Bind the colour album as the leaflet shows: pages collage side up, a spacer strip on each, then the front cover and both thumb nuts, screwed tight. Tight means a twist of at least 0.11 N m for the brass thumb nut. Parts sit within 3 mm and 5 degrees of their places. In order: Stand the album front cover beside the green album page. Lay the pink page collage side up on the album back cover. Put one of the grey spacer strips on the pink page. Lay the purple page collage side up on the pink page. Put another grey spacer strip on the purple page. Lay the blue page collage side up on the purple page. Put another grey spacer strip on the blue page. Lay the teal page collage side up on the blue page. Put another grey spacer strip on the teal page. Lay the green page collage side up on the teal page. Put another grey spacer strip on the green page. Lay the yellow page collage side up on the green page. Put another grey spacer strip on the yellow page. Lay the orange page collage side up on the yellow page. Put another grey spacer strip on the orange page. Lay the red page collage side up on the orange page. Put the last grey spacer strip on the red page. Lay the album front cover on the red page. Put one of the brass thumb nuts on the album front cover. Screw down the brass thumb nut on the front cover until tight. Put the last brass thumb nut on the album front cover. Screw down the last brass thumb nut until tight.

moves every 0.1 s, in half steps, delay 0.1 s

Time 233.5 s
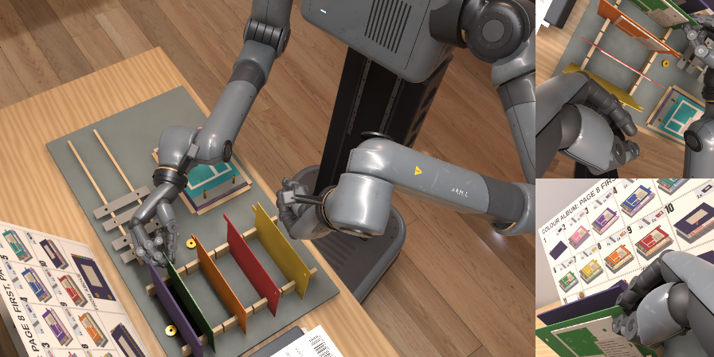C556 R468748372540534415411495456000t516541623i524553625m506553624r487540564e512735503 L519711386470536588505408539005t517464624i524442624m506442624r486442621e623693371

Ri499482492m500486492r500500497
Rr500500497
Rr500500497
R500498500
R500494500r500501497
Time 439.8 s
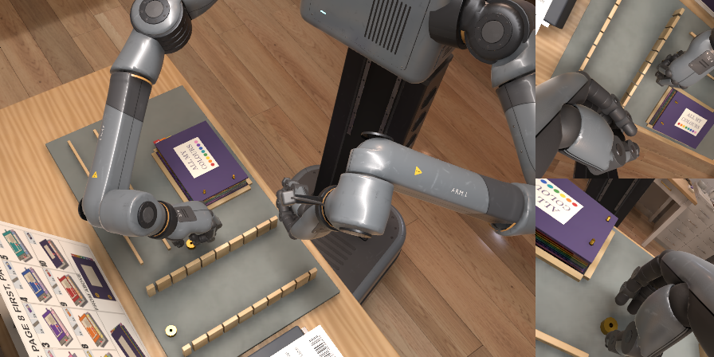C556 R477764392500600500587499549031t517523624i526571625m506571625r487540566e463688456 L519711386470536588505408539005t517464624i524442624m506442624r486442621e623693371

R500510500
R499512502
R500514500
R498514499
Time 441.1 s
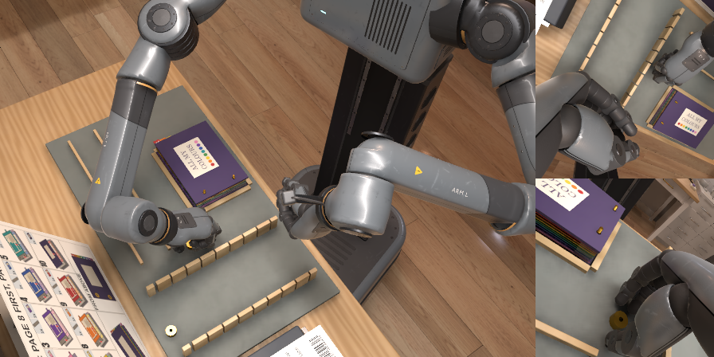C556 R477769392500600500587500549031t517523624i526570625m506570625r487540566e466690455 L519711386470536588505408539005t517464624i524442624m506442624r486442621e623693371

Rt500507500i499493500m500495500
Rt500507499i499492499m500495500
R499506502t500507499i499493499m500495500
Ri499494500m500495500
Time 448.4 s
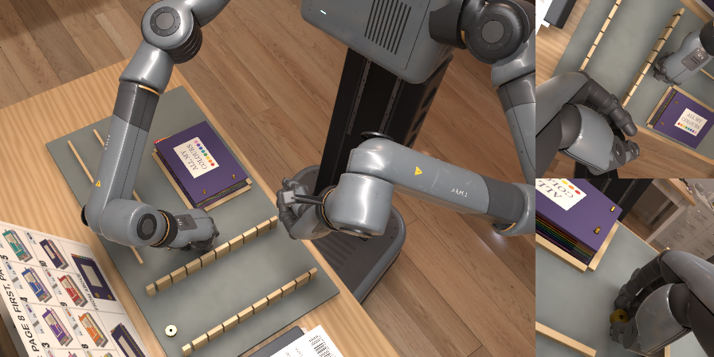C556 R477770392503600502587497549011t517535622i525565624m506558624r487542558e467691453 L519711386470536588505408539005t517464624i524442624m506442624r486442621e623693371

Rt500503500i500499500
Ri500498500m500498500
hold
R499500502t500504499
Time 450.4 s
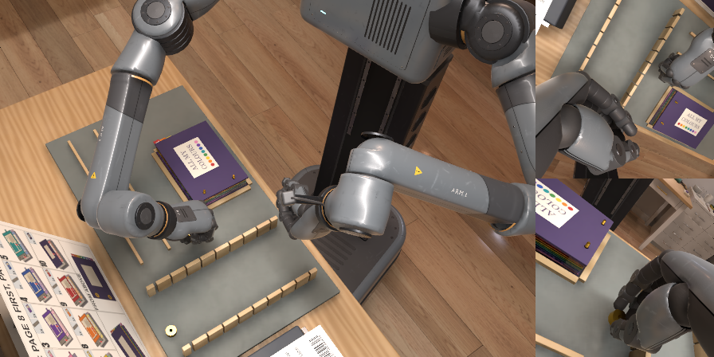C556 R477762392503600502587497549007t517536623i525563624m506556624r487542559e463687456 L519711386470536588505408539005t517464624i524442624m506442624r486442621e623693371

R499486513500492500500m500499500
R502478522500486500500
R504474530500482500500
R505476535500480500500
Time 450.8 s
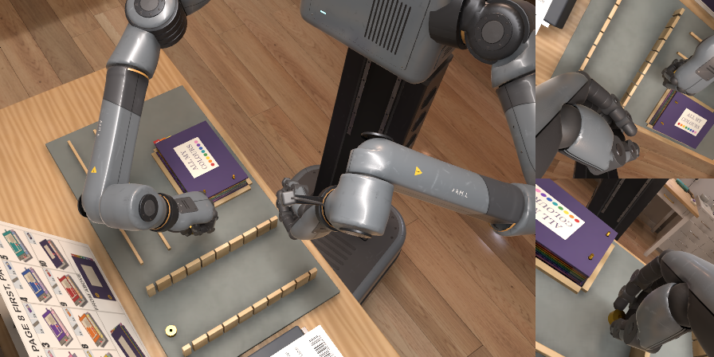C556 R478758395503600502583497555006t517536623i525563624m506555624r487542559e461686458 L519711386470536588505408539005t517464624i524442624m506442624r486442621e623693371

R507482541500480500500
R508490546501480498500t501505499i500497500
R510498547501478498500t501505498
R510502547503478499500t501506498i500496499m500498499r500500499
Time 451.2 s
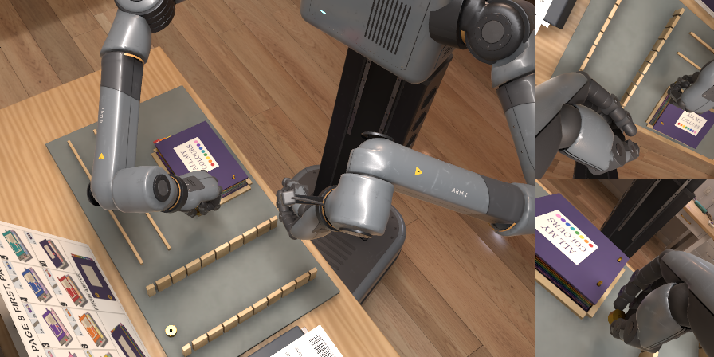C556 R479755406502600502572497569006t517537623i525563625m506555624r487542559e454683465 L519711386470536588505408539005t517464624i524442624m506442624r486442621e623693371

R511502545502480501500i500495498
R509502544500480500500
R508502539501482498500i500495499m500499500r500500499
R505504528501488498500
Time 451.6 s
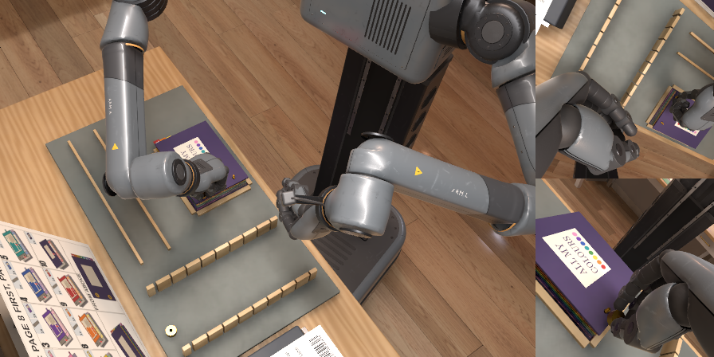C556 R481756414502600502562497578001t517540622i525560624m506554623r487542559e451682469 L519711386470536588505408539005t517464624i524442624m506442624r486442621e623693371

R501506514500494500500t500501500m500499500
Rt499495502i500501501m500500501r500498509
R500502500t499498502i500498501m500498501
R500502500t499500502
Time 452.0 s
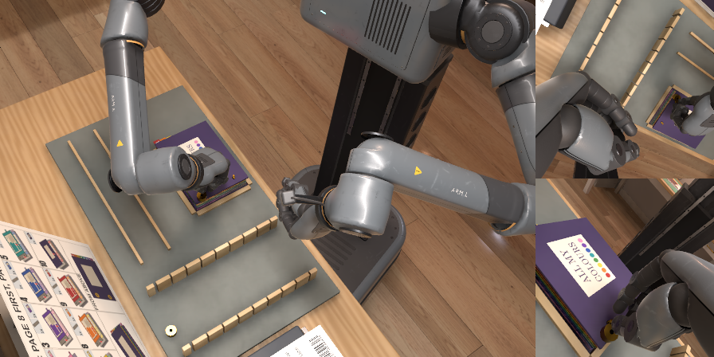C556 R482757417502600502559497581000t517539623i525559625m506553625r487540565e450681471 L519711386470536588505408539005t517464624i524442624m506442624r486442621e623693371

Rt500503500i500495500
Rt500503500i500495500
Rt500501500
Rt500505499i500499499m500497499r500500499
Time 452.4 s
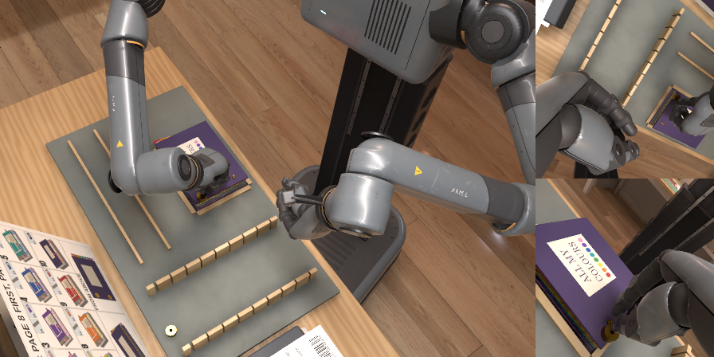C556 R482757417502600502559497581000t517541624i524554625m506552625r487540567e451682471 L519711386470536588505408539005t517464624i524442624m506442624r486442621e623693371

Rt501508498i500498499r500500497
Ri500498499
Rr500500497
Rt500505498r500500497
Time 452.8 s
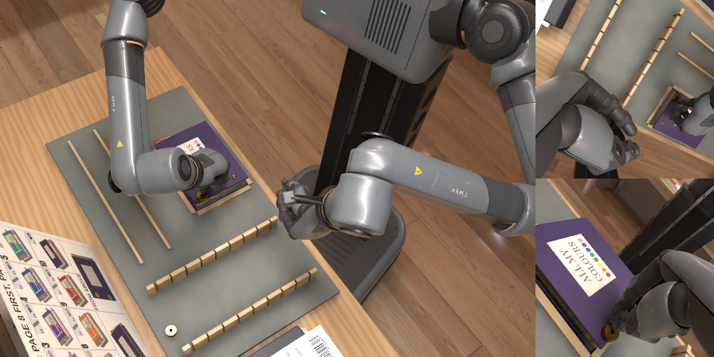C556 R482757417502600502559497581000t517543624i524555625m506551625r487540564e451682471 L519711386470536588505408539005t517464624i524442624m506442624r486442621e623693371

Rt500504498r500501498
hold
Rt501506498m500497498r500501499
Rt501507498i500497499r500501498
R500496500500504500500r500501498
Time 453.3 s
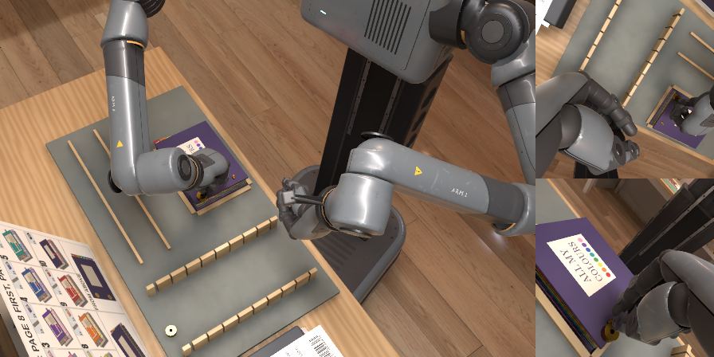C556 R482757417502600502559497581000t517543623i524554625m506551624r487541561e451682471 L519711386470536588505408539005t517464624i524442624m506442624r486442621e623693371

R498494499500510500500r500501498
R498492496500518500500r500500498
R498490496500524500500
R498492496500530500500r500500499
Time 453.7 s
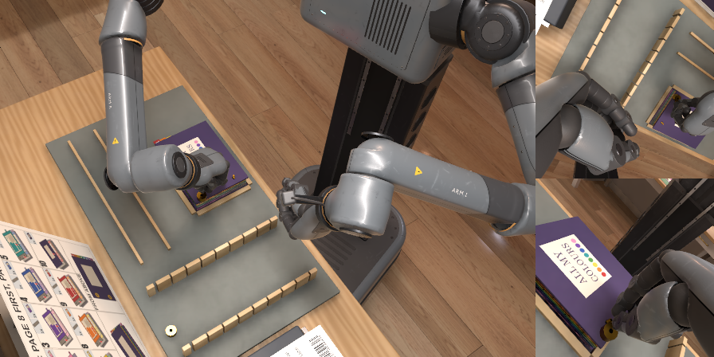C556 R481755416502600502568497573000t517543623i524554625m506551624r487542558e450681473 L519711386470536588505408539005t517464624i524442624m506442624r486442621e623693371

R499498497500532500500
R500498496500532500500
R498498495499532502500
R500498496499534502500
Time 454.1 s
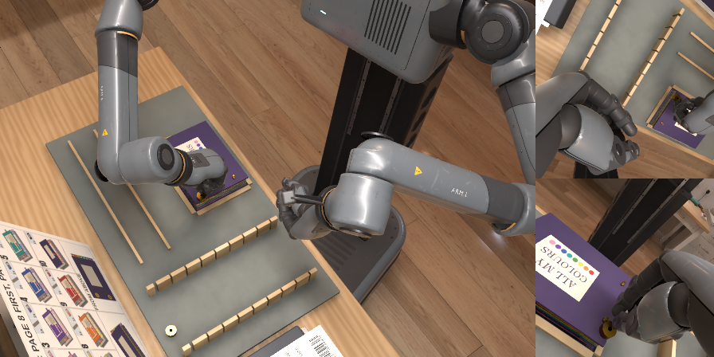C556 R481755415502600502582497557000t517543623i524554625m506551624r487542558e448682477 L519711386470536588505408539005t517464624i524442624m506442624r486442621e623693371

R499498497499534502500
R498498496500532500500
R498498496500532500500
R500498496497534501500
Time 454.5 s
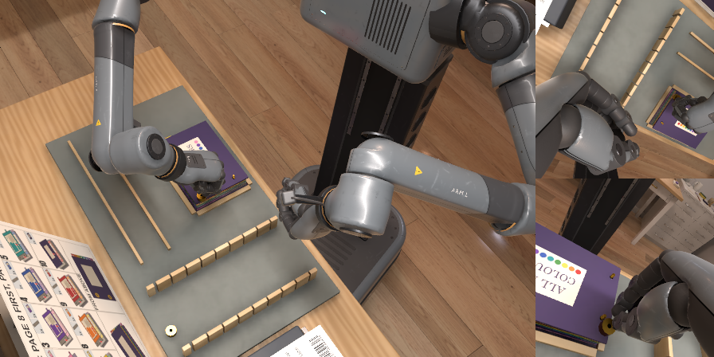C556 R481754414501600501595498532000t517543623i524554625m506551624r487542558e447683483 L519711386470536588505408539005t517464624i524442624m506442624r486442621e623693371

R500498496497534501500
R499498497500532500500
R499498497500530500500
R502500497500524500500
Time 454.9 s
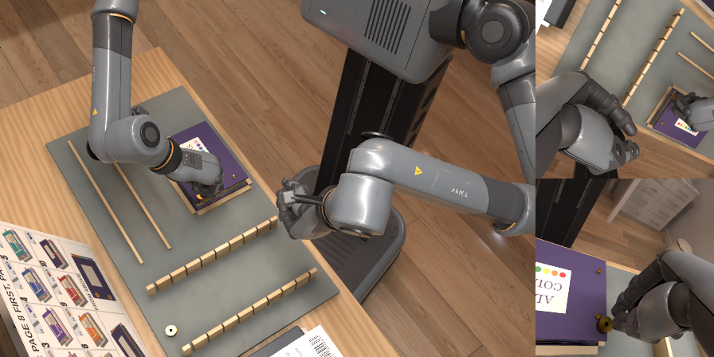C556 R481754414501600501600499508000t517543623i524554625m506551624r487542558e445682489 L519711386470536588505408539005t517464624i524442624m506442624r486442621e623693371

R501500498500516500500
hold
R500500500
hold
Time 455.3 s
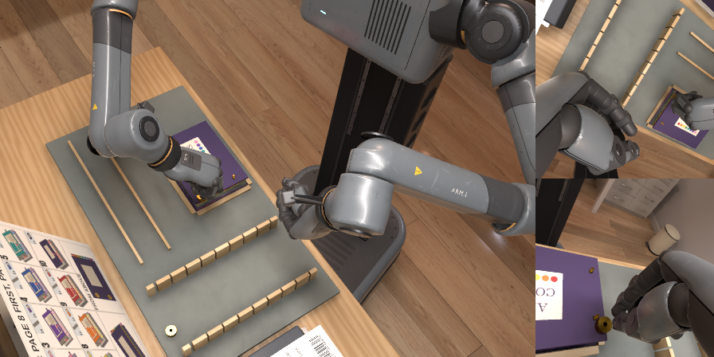C556 R481754413501600501600499500000t517543623i524554625m506551624r487542558e445682490 L519711386470536588505408539005t517464624i524442624m506442624r486442621e623693371

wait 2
Rt500499500i500505501m500496498
Rt499482503i502522503m500489484r500500501
Rt498469503i503535502m500487466r500499504
Rt500453499i504540499m500495458r500499505
Ri503527497m500504470r500499506
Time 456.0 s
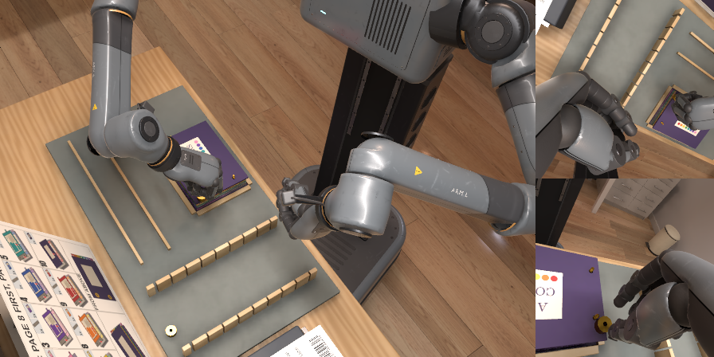C556 R481754413501600501600499501014t516527626i526576628m506539606r487542559e445683490 L519711386470536588505408539005t517464624i524442624m506442624r486442621e623693371

Rt501475495i501515496r500499505
Rm500503496
hold
hold
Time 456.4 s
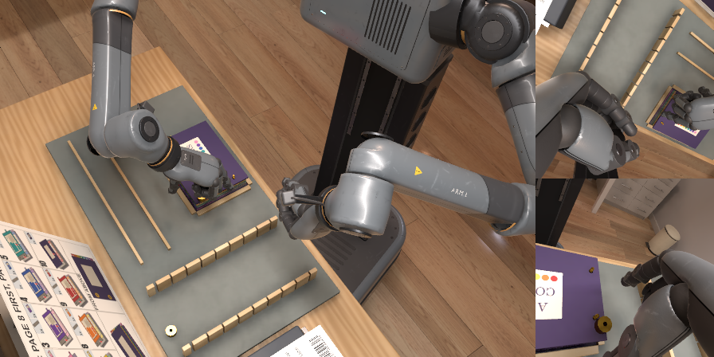C556 R481754413501600501600499501067t517488622i529601625m506544575r487540566e445683490 L519711386470536588505408539005t517464624i524442624m506442624r486442621e623693371

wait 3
Rt501512502i500497500
R500502500t500517500i499491500
R500504500t500516496i499491499
R500506500t500513489
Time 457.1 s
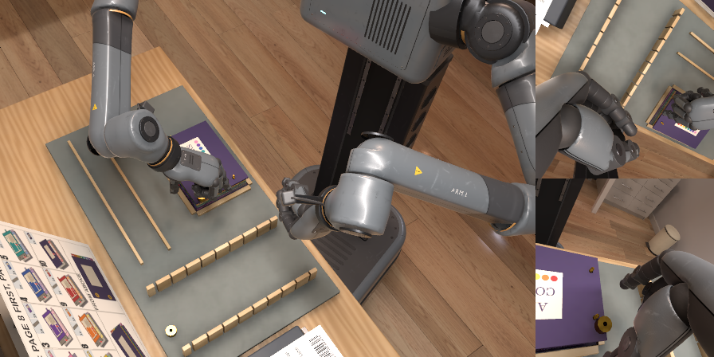C556 R481754413501600501600499501051t517501623i528593627m506544575r487540566e445683490 L519711386470536588505408539005t517464624i524442624m506442624r486442621e623693371

R500508500t501513486i500494492
R500508500t500511490i499489486
R500506500t500510495i499489486
R499506502t500502498i500490491
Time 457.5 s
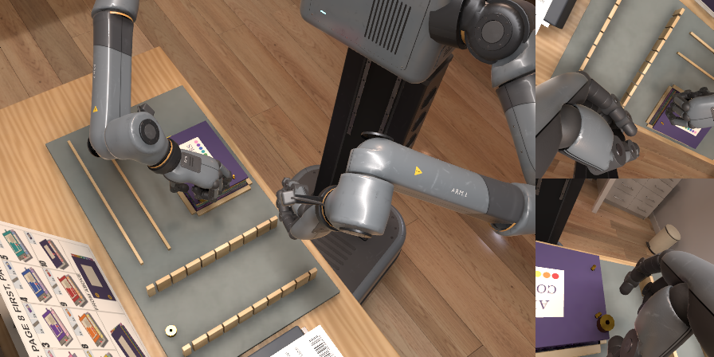C556 R481756413501600501600499501031t518516609i527582618m506544575r487540566e445683490 L519711386470536588505408539005t517464624i524442624m506442624r486442621e623693371

R499508502t500503499i500496498
R500512500t500505499i500499499m500500499r500500499
R501514498t500501500i500498500r500500501
R500516500t500498500i500498499r500500501
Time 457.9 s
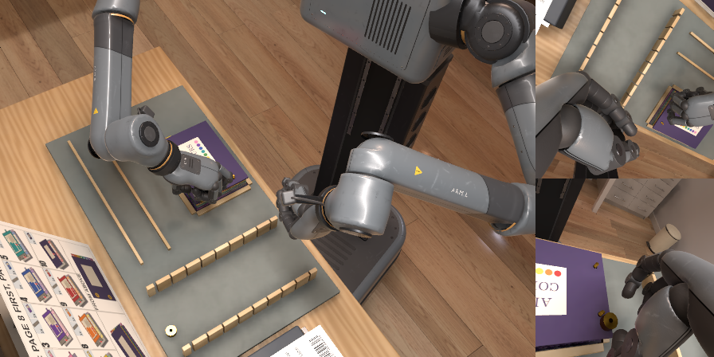C556 R481758413501600501600499501020t517522607i526574609m506544575r487540566e446685490 L519711386470536588505408539005t517464624i524442624m506442624r486442621e623693371

R500512500t500499500i500496499m500500498r500500498
R500508500t500499500i500499500m500500501r500500499
R500504500t500502500i500498500m500500499
Rm500500501r500500501
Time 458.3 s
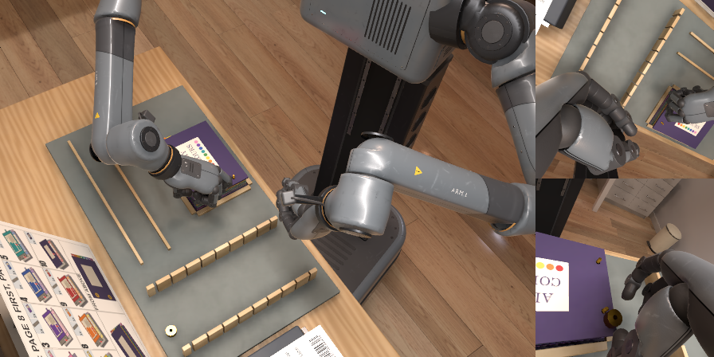C556 R481760413501600501600499501020t517521607i526571609m506544574r487540565e446686489 L519711386470536588505408539005t517464624i524442624m506442624r486442621e623693371

Ri500498500
Ri500500501r500500501
hold
Ri500501500
Rt500502500i500498499
R499502502t500501500i500497499
R499506502t500503499i500496499m500500497r500500497
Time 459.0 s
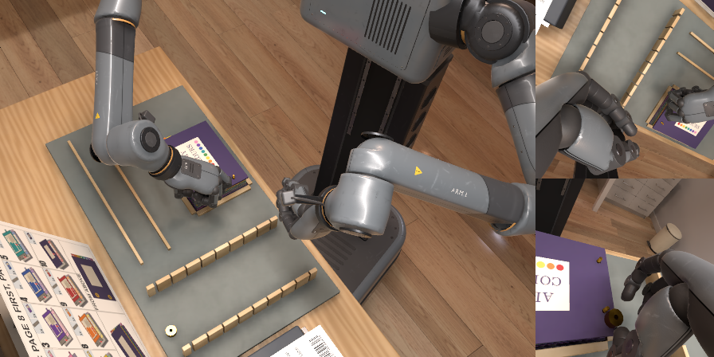C556 R481761413501600501600499501016t517524607i526568609m506544575r487540567e446686489 L519711386470536588505408539005t517464624i524442624m506442624r486442621e623693371

R499508502t499500500i500499500m500500501r500501500
R500510500t500502500i500498500m500500499r500500499
R502510501t500500501i500501501m500500502r500500502
R502510501m500500501
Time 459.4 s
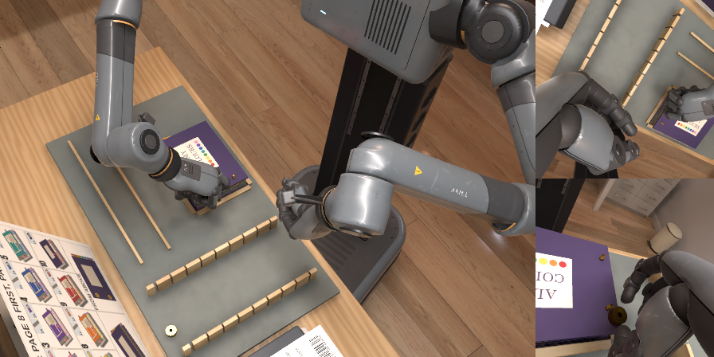C556 R481762413501600501600499501014t517525607i526566608m506544574r487541566e446686489 L519711386470536588505408539005t517464624i524442624m506442624r486442621e623693371

R500508500r500500501
R498508499
hold
hold
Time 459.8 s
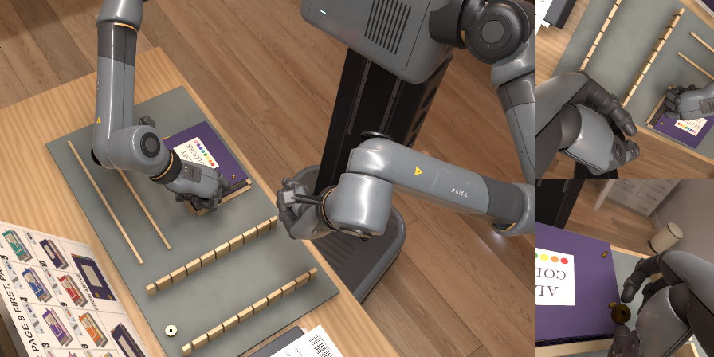C556 R481764413501600501600499501014t517525608i526568609m506544575r487540567e447687489 L519711386470536588505408539005t517464624i524442624m506442624r486442621e623693371

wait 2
R500498500500496500500
R502498501498492499500
R502500501498490499500
R502500501501490498500
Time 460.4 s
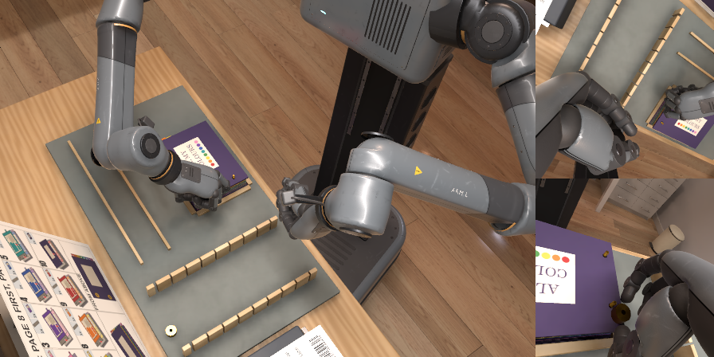C556 R481764413501600500600499504014t517525608i526568609m506544575r487540567e447687488 L519711386470536588505408539005t517464624i524442624m506442624r486442621e623693371

R502500501501490498500
R502502501501492498500
R501502498500494500500
R501502498500496500500
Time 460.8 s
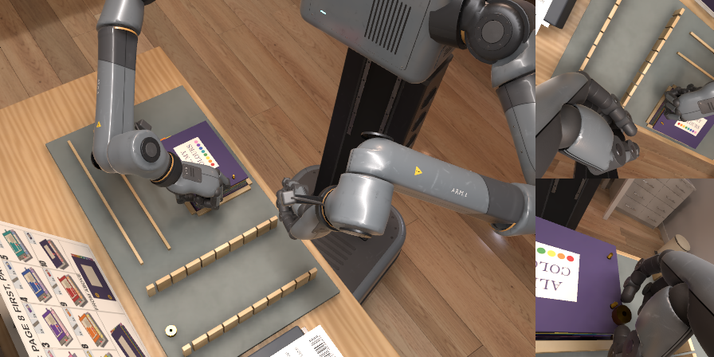C556 R481764413503600501599497511014t517525608i526568609m506544575r487540567e448688486 L519711386470536588505408539005t517464624i524442624m506442624r486442621e623693371

hold
hold
R499500502
hold
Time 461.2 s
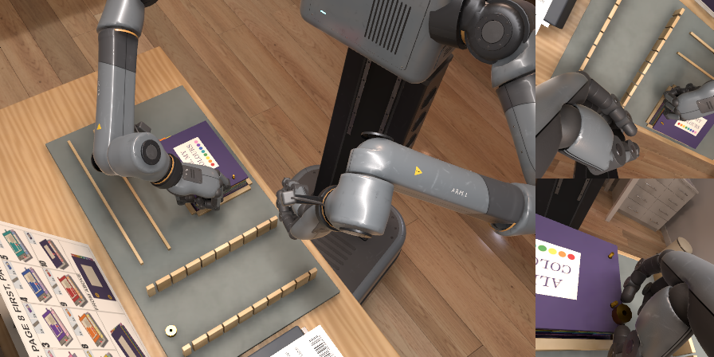C556 R481765413503600501599497512014t517525608i526568609m506544575r487540567e448688486 L519711386470536588505408539005t517464624i524442624m506442624r486442621e623693371

hold
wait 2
Rt500505500i499495500
hold
Ri499495500
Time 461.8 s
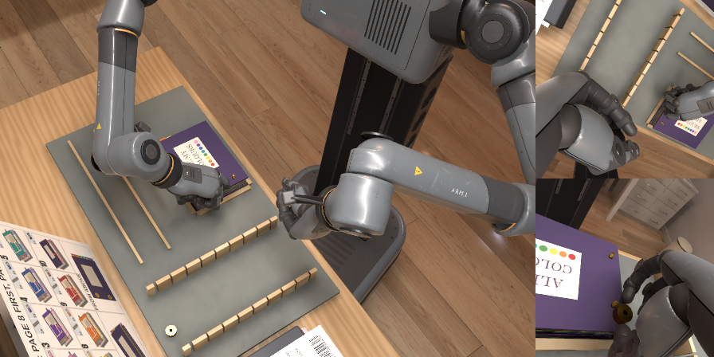C556 R481765413503600501599497512009t517528608i525564609m506544575r487540567e448688486 L519711386470536588505408539005t517464624i524442624m506442624r486442621e623693371

Rt500502500i499495500
Ri499495500
Rt500498499i500499499
Rt501502499i500497498m500500498r500500498
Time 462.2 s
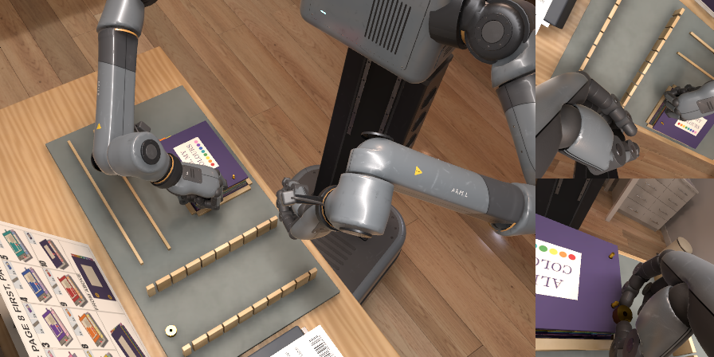C556 R481765413503600501599497512006t517529608i525560609m506544575r487540567e448688486 L519711386470536588505408539005t517464624i524442624m506442624r486442621e623693371

Rt501503498i500497498m500500497r500500497
Ri500496499m500500497r500500497
Rt500503499m500500497r500500497
Ri500496498m500500497r500500497
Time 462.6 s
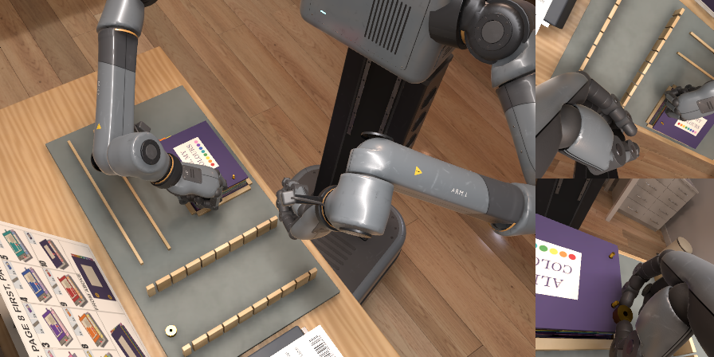C556 R481765413503600501599497512005t518530607i525559609m506544572r487540563e448688486 L519711386470536588505408539005t517464624i524442624m506442624r486442621e623693371

Rt500504499i500495498m500500497r500500497
Rm500500497r500500497
hold
Rm500500497r500501498
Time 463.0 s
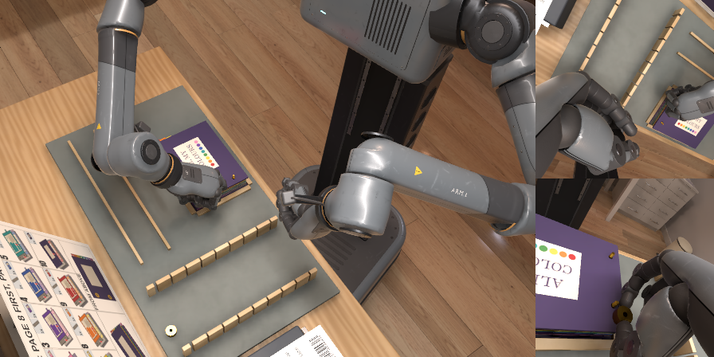C556 R481765413503600501599497512005t517530607i525559609m506544568r487540560e448688486 L519711386470536588505408539005t517464624i524442624m506442624r486442621e623693371

hold
hold
R500498500
R500494500
R502488501
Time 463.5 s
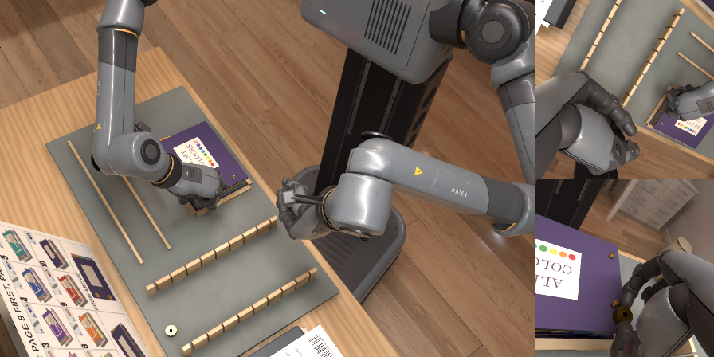C556 R481765413503600501599497512005t517530607i525559609m506544566r487541558e448688486 L519711386470536588505408539005t517464624i524442624m506442624r486442621e623693371

R501486503
R502488505
R502492508
R506498510
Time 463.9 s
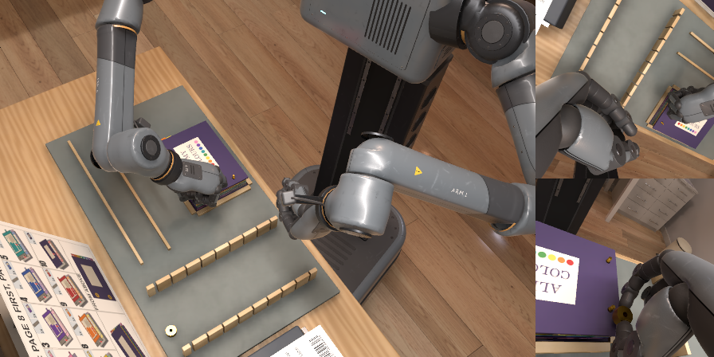C556 R481762414502600501599498512005t517530607i525559609m506544566r487541558e447686487 L519711386470536588505408539005t517464624i524442624m506442624r486442621e623693371

R506500513
R505500512
R505500507
hold
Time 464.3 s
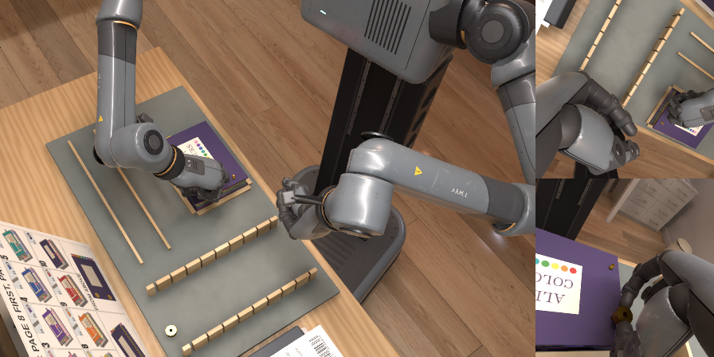C556 R482762417502600501599497512005t517530607i525559609m506544566r487541558e446686489 L519711386470536588505408539005t517464624i524442624m506442624r486442621e623693371

hold
hold
R500502500
hold
R500502500
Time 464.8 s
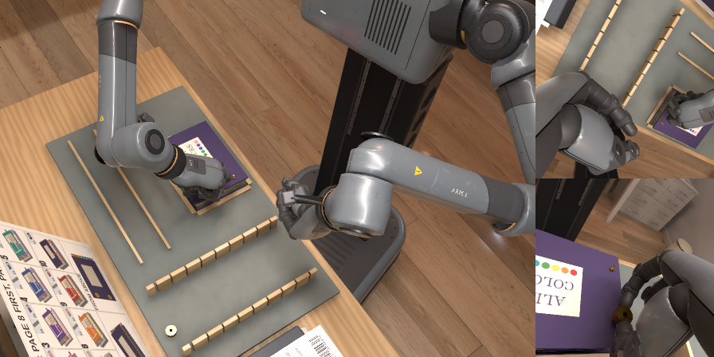C556 R483762417503600501599497512005t517530607i525559609m506544566r487541558e446686489 L519711386470536588505408539005t517464624i524442624m506442624r486442621e623693371

R500504500
R502504501
R502504501
R501504503
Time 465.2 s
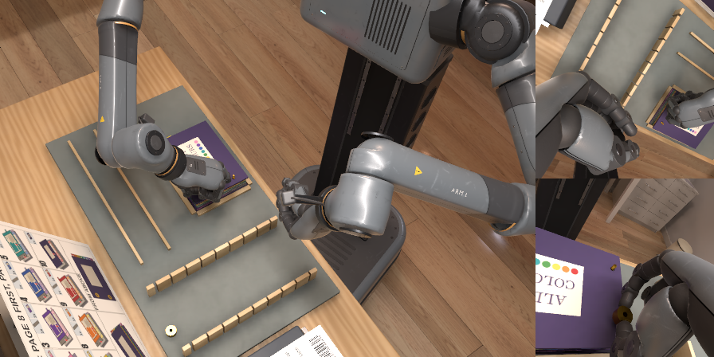C556 R483763417503600501599497512005t517530607i525559609m506544566r487541558e447687489 L519711386470536588505408539005t517464624i524442624m506442624r486442621e623693371

R499506502
hold
R500502500
hold
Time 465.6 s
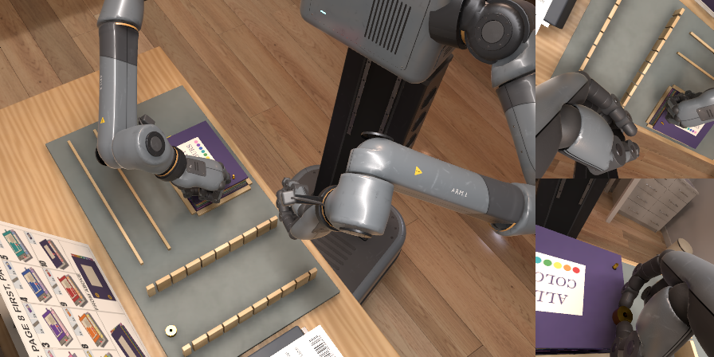C556 R483764417503600501599497512005t517529607i525558609m506544566r487541558e447687489 L519711386470536588505408539005t517464624i524442624m506442624r486442621e623693371

hold
hold
R502502501
R502504501
R501506503
R500506500
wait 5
R499506502500506500500t502506498i500493496m500501499r500501499
R499506502500516500500t502507498
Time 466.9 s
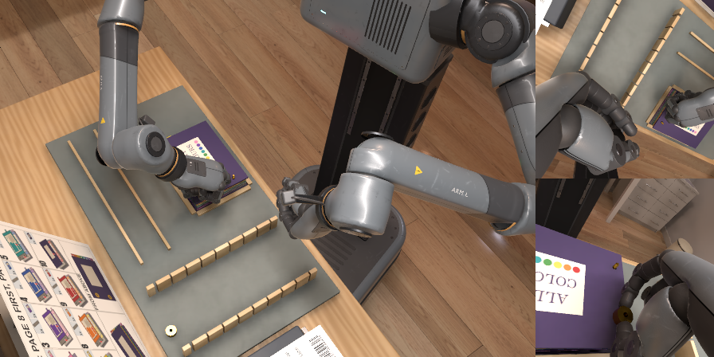C556 R483764417503600501599497512005t517529607i525558609m506544566r487541558e447687489 L519711386470536588505408539005t517464624i524442624m506442624r486442621e623693371

R499504502500524500500m500501498r500501499
R499504502500532500500
R499502502500534500500r500500499
R499500502500534500500
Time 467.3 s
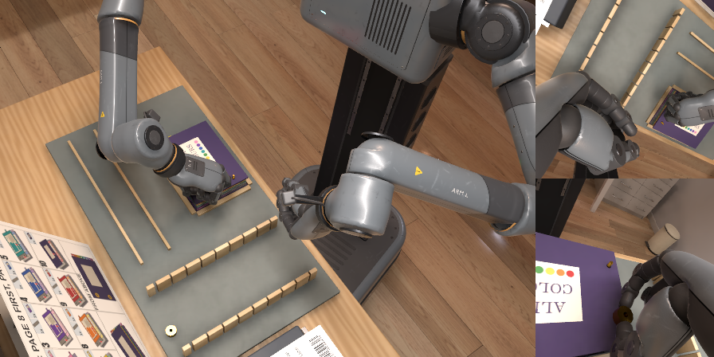C556 R483764417503600500600497496006t517529607i525558609m506545564r486543557e446687494 L519711386470536588505408539005t517464624i524442624m506442624r486442621e623693371

R499500502500536500500
R499500502498536499500
R499500502498536499500
R499500502500536500500
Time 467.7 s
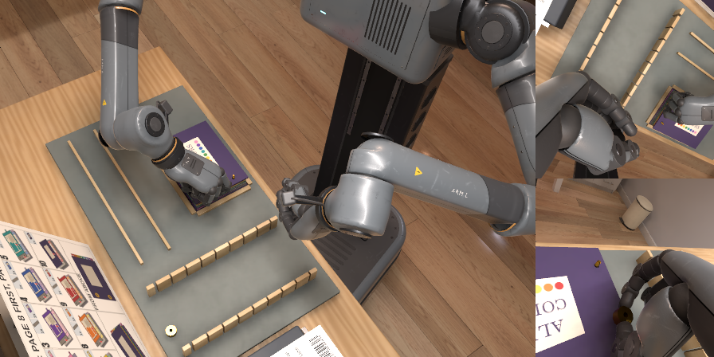C556 R482764417503600499594497467006t517530608i525558609m506545563r486542557e445686502 L519711386470536588505408539005t517464624i524442624m506442624r486442621e623693371

R499500502500536500500
R499502502500534500500
R501502503500534500500
R501500503500536500500
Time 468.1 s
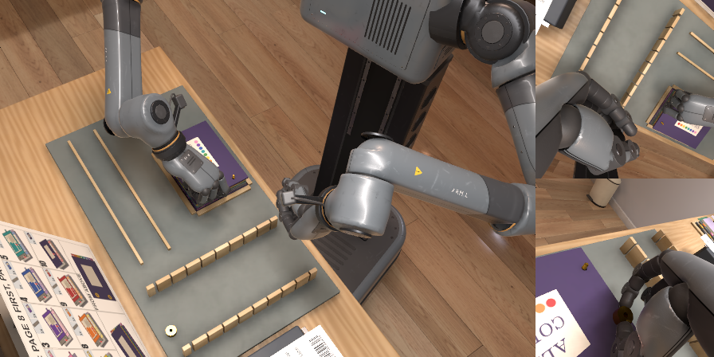C556 R482764417502600498583498444006t517529608i525558609m506545563r486542557e445684507 L519711386470536588505408539005t517464624i524442624m506442624r486442621e623693371

R501500503501536498500
R501502503499536497500
R501502503500534500500
R502502501500534500500
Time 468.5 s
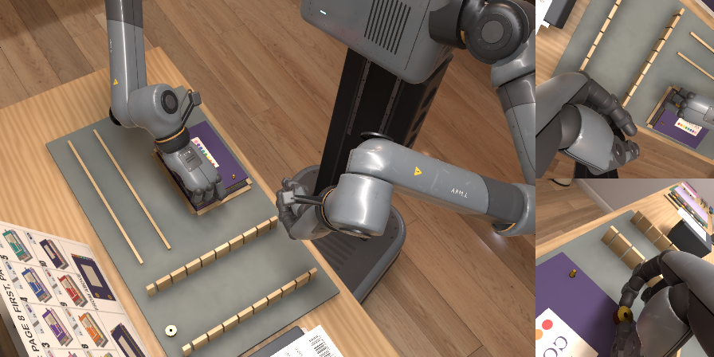C556 R482764417502600498565497424006t516530608i525558609m506545563r486542557e444681511 L519711386470536588505408539005t517464624i524442624m506442624r486442621e623693371

R502502501500536500500
R502502501500536500500
R501502503500536500500
R504500500500532500500
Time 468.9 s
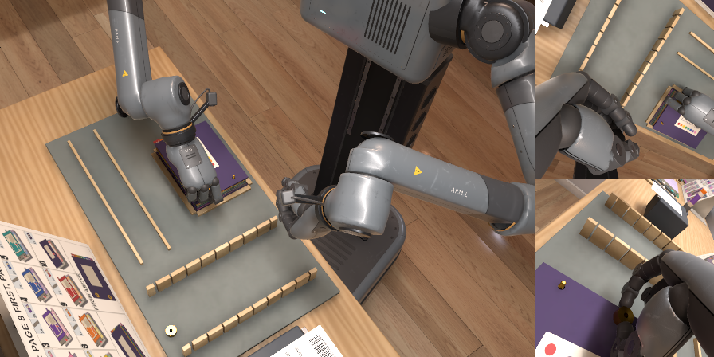C556 R482764417501600497543497410006t516530607i525558608m506545563r486542557e443676511 L519711386470536588505408539005t517464624i524442624m506442624r486442621e623693371

R518500496501520498500e512538519
R514500496501514498500e537594553
R501500503500516500500e552606566
R498500503499518502500e551588552
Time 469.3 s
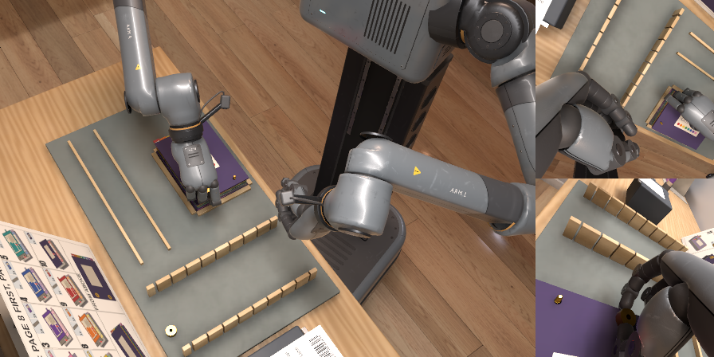C556 R482764417502600497528497404006t515529608i525557608m506545563r486542557e449689520 L518711386470536588505408539005t517464624i524442624m506442624r486442621e623693371

R497500501501516503500t504509497e548572537
R501500498502516501500e550570529
R498500499500516500500e559572526
R497500501499512502500e545550518
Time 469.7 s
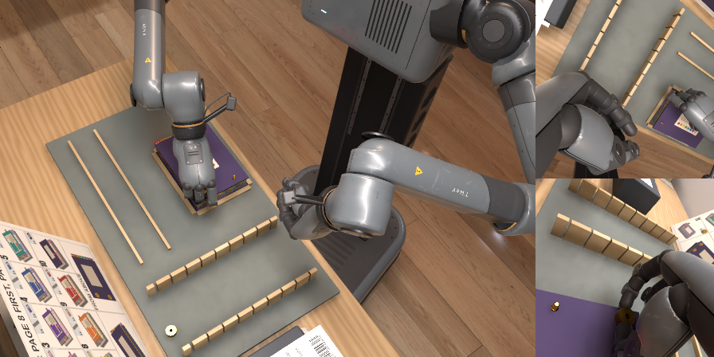C556 R482764417501600497516497401006t517529608i525558608m506545563r486542557e460705527 L519712386470536588505408539005t517464624i524442624m506442624r486442621e623693371

Re521522507
hold
hold
Rt502507497i500494497
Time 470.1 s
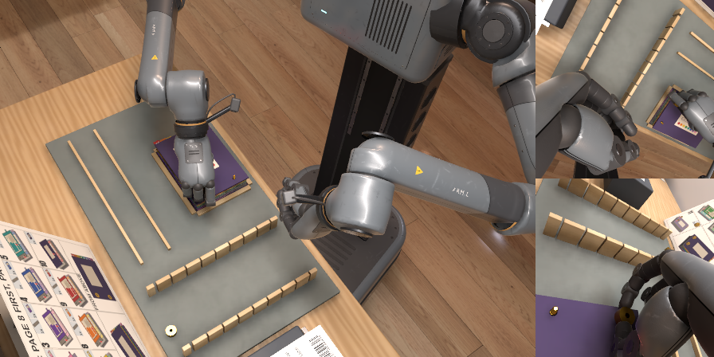C556 R482764417500600497513497401006t517529608i525558608m506545563r486542557e463707528 L519711386470536588505408539005t517464624i524442624m506442624r486442621e623693371

Rt501503499i500497499
Rt500499500i500501500e511510501
Rt500499500
Rt500498500i500502500
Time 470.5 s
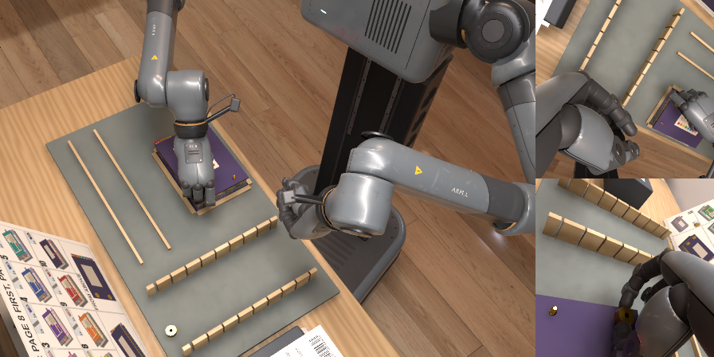C556 R482764417500600497513497401007t517528608i525559609m506545563r486542557e464709528 L519711386470536588505408539005t517464624i524442624m506442624r486442621e623693371

Rt500498500i500502500
Rt500495501i501505500m500500501
Rt500493499i501510500m500499505r500499505
Rt500496499m500500506
